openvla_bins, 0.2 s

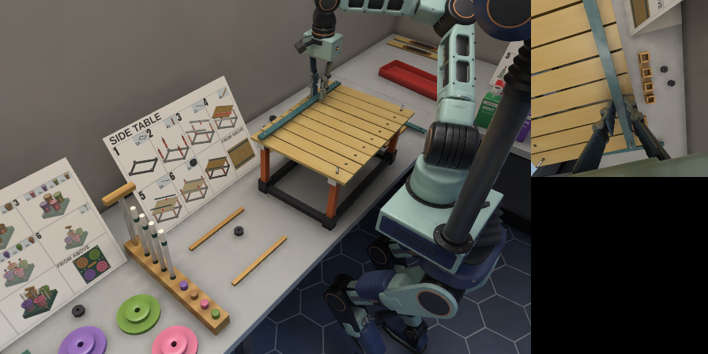R 162 -261 1271, 2 74 67, -78 -41 47, 19. Base. Camera 880, 0 -74 -67

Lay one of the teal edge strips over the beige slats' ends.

128 129 129 130 128 128 0 128 128 128
